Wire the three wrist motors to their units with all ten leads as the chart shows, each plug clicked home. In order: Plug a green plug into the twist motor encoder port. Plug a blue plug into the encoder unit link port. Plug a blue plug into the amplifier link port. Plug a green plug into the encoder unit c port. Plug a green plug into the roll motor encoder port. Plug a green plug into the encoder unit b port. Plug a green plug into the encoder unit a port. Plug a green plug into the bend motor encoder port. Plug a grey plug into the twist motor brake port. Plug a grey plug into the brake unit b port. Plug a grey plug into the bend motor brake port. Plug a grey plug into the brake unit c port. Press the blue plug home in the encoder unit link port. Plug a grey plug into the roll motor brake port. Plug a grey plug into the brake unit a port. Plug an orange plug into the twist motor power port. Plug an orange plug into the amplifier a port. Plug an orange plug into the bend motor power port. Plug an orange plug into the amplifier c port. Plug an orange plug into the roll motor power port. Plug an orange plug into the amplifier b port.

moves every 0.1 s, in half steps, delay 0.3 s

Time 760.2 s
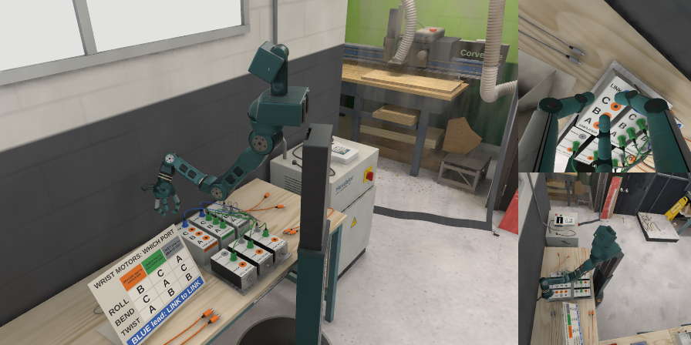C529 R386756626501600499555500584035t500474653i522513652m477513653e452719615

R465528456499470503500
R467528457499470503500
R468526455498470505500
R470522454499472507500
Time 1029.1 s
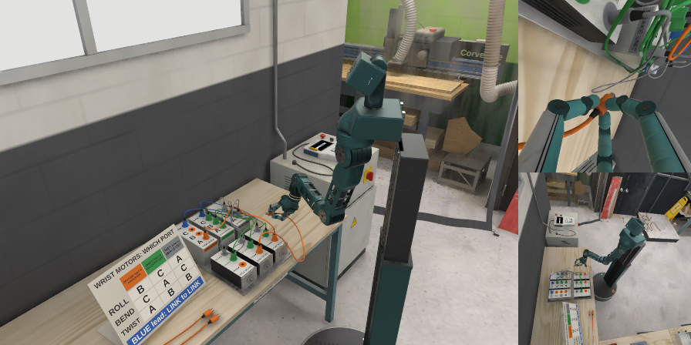C529 R508784663433567532459430558014t500483652i509505648m484509652e568740596

R501470497521488487500t499510495i499502500m513489491
R503470497521488489500t499511495i499502500m513489492
R503468497521486489500t499511495i499502500m513489492
R501468497521486487500t499511495i499502500m513489492
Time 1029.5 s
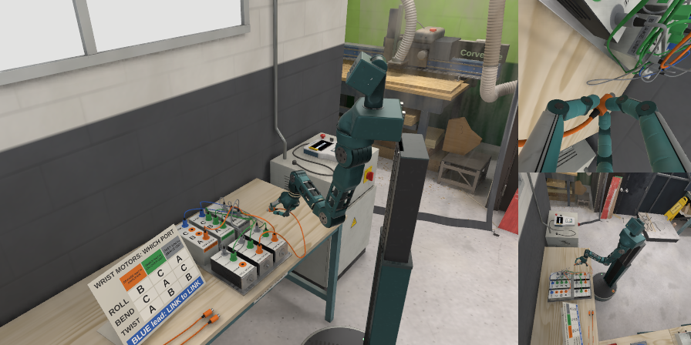C529 R509778663435567536447426542014t500483652i509505649m484509651e568741593

R498466496522488486500t499511495i499502500m513489492
R498466496522488486500t499511495i499502500m513489492
R498466496521488487500t499511495i499502500m513489492
R496466495521488487500t499511495i499502500m513489492
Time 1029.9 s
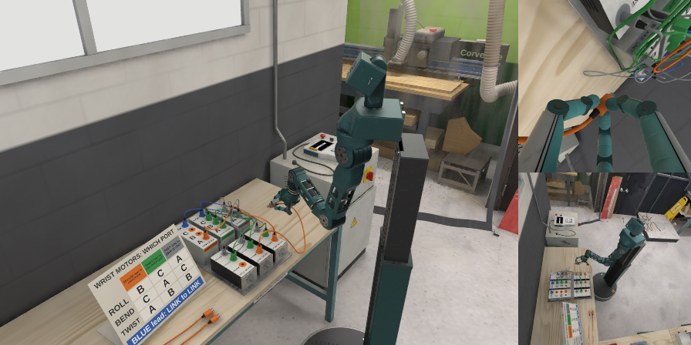C529 R510772662437567540437426525014t500482652i509505649m485509651e568742591

R496466495521488489500t499511495i499502500m513489492
R495466493521486487500t499511495i499502500m513489492
R495464493521486487500t499511495i499502500m513488492
R492462492521486487500t499511495i499502500m513488492
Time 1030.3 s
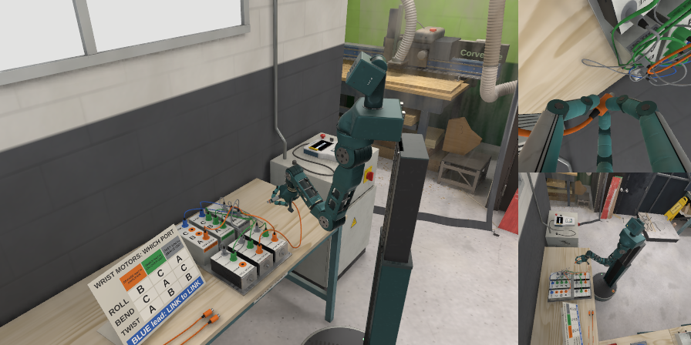C529 R510764662440566546429430508014t500482652i509505649m485509651e567742589

R492464490521488487500t499509496i501503501m509490494
R490464491521488487500t500507497i499500500m508493496
R487462495520486485500m508493496
R484460494520486485500m508493496
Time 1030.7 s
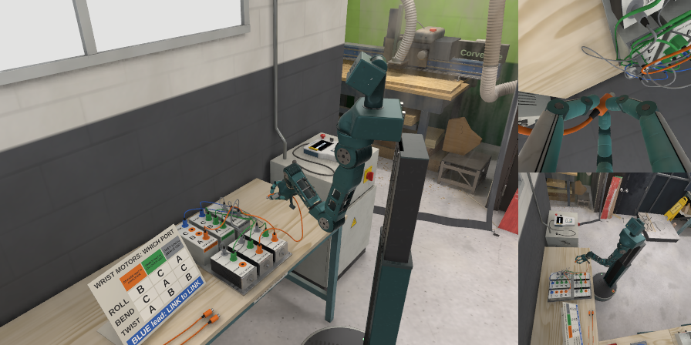C529 R509757660441564549423437490014t500482652i509505649m485509651e566742587

R481460491520486485500m508493496
R478460490520486485500m508493495
R476456488518486486500m508492495
R473456487518486486500m508492495
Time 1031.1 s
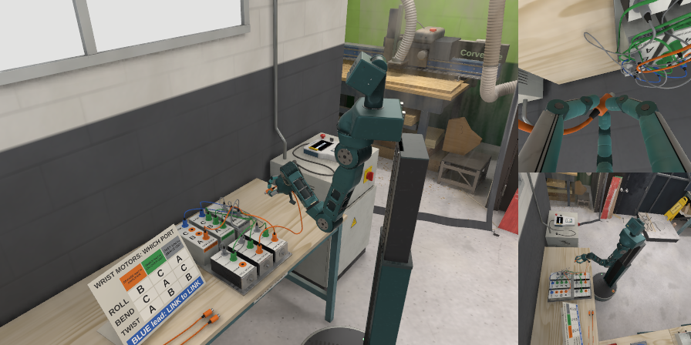C529 R506749659443562553419448474014t500482652i509505649m484509651e564742587

R469458487517486484500m508493496
R462458487517486484500m508493496
R457460485515486485500m508493496
R454464482514488486500m509493495
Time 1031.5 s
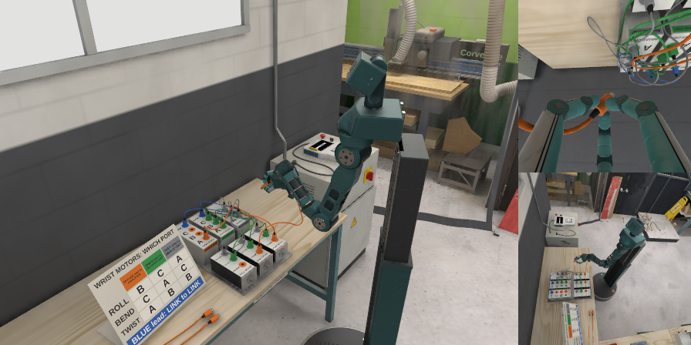C529 R501740656444561556417461459014t500482652i509505649m484509651e559741588

R456468483511490489500m509492495
R472480490506494493500m509493495
R490492496m509493495
Rm509493495
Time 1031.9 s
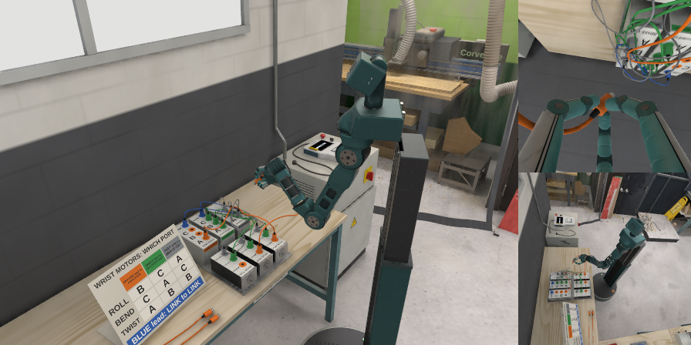C529 R493731653445561557418476447014t500482652i509505649m484509652e551738589

Rm509493495
Rm509493495
Rm509493495
R490494496503496497500m509493495
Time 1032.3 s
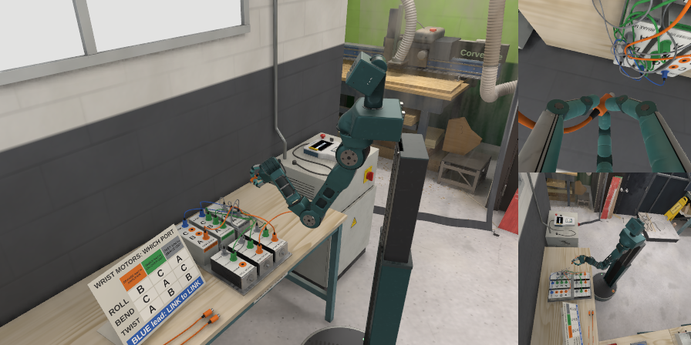C529 R489729652446561558419480445014t500482652i509505649m484509651e548737589

R469482489508492492500m509493495
R454476484509488490500m509493495
R447476483510488487500m509493495
R447480481510488487500m509493495
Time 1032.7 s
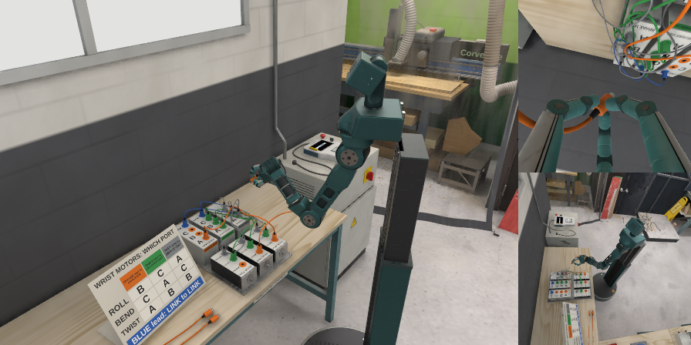C529 R488728652445561557420481444014t500482652i509505649m484509651e547737589

R445482482510486487500m509493495
R445484482510486487500m509493495
R444486484508486488500m509493495
R440490486507484486500m509493495
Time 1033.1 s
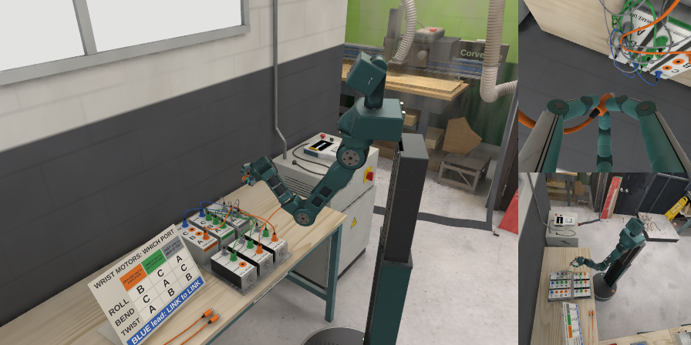C529 R478724648446562557423492436014t500482652i509505649m484509651e539733588

R441494488509484485500m509493495
R442498485509482485500m509493495
R443500487509482485500m509493495
R443500487506482484500m509493495
